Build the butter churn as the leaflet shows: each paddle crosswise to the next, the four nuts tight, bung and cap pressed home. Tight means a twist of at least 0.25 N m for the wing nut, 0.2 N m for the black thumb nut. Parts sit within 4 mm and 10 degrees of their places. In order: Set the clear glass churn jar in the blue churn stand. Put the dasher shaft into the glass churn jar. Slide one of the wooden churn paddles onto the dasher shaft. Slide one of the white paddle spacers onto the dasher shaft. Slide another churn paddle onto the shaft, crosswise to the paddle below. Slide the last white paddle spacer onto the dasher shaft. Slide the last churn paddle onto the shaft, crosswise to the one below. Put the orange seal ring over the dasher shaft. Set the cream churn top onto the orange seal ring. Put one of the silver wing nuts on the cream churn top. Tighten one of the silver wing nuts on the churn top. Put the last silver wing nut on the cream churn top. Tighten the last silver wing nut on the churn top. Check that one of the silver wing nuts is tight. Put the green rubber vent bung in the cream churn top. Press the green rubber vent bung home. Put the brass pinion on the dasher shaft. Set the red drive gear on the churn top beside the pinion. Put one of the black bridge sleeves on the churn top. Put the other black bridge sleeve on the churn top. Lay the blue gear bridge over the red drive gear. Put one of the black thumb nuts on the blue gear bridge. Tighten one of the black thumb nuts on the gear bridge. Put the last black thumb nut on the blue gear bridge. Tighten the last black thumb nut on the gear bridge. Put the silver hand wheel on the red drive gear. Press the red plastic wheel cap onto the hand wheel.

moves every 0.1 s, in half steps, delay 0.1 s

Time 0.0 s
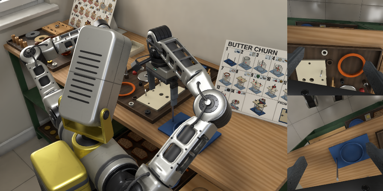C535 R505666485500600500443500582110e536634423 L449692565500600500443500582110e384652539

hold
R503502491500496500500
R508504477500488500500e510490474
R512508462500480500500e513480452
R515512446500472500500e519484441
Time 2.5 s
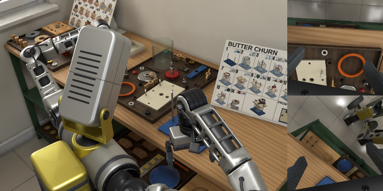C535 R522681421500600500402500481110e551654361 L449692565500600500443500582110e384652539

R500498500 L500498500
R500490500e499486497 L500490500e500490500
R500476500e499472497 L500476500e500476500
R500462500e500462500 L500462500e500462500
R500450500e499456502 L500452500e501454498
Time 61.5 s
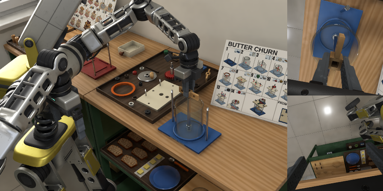C535 R437655437500600500429500570110e404629380 L531691520500600500572500570021e491624579

hold
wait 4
L497502501
L497504501
L499504502
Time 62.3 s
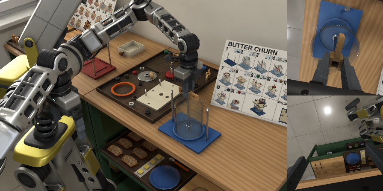C535 R437655437500600500429500570110e404629380 L530691520500600500572500570021e491624579

L502506501
L503506499
L501506498
hold
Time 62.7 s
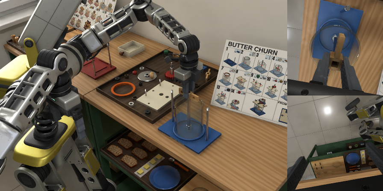C535 R437656437500600500429500570110e404629380 L531693520500600500572500570021e491624579

L499504497
L501506498
L500508500
L499510502
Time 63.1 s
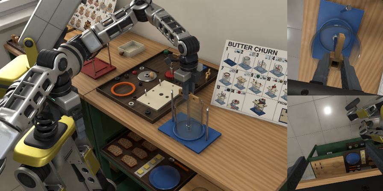C535 R437656437500600500429500570110e404629380 L531694520500600500572500570021e491624579

L499512502
L500512500
L500512500
L500510500
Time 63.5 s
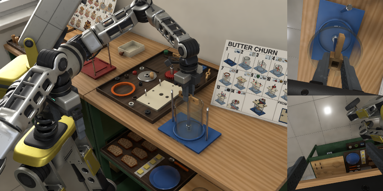C535 R437656437500600500429500570110e404629380 L530697520500600500572500570021e492625579

L501510498
L503510499
L502510501
L500510500
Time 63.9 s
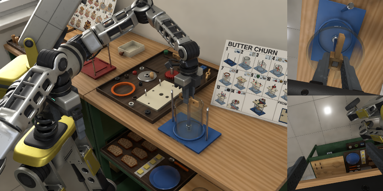C535 R437656437500600500429500570110e404629380 L531699520500600500572500570021e492626579

L500510500
L500510500e501492492
L500512500
L498512499
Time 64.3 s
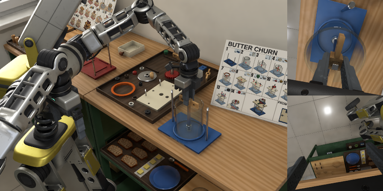C535 R437655437500600500429500570110e404629380 L531701520500600500572500570021e492626578

L498514499
L500512500
L500510500
L502508501
